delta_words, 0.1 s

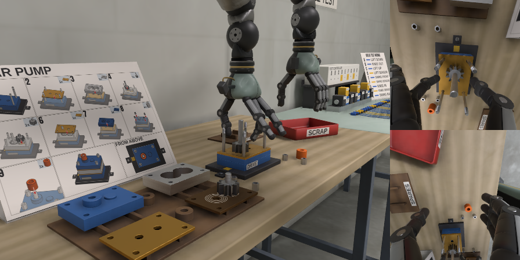R 308 144 1025, 0 100 0, 74 0 -67, 103, tips 0 -61 145, 23 59 147, 0 59 147, -23 59 147. L 113 193 854, 0 100 -3, -74 2 67, 58, tips 0 39 145, 23 -101 131, 0 -37 146, -23 -102 129. Base. Camera 287, 0 21 98, 100 1 0

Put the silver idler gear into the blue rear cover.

R right 0 tipaway 0 open 1t500500500i500500500m500500500r500500500 L left 1 up 33 tipaway 0 close 1t500500500i500498498m500500500r500500500 B500500500
